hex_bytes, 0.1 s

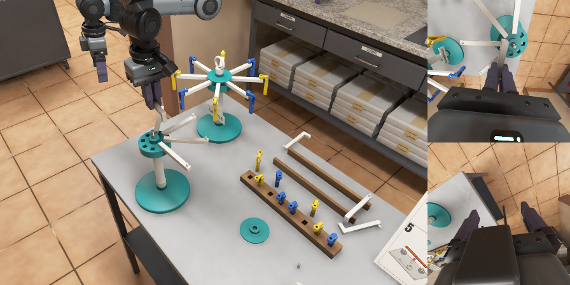R -372 571 961, -9 100 -3, -39 0 92, 94. L -155 502 692, 0 100 0, -83 0 -56, 11. Base. Camera 1594, 0 68 73, 100 0 0

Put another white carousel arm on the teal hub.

80080080080080080000076489489C80280077BFFF800800800
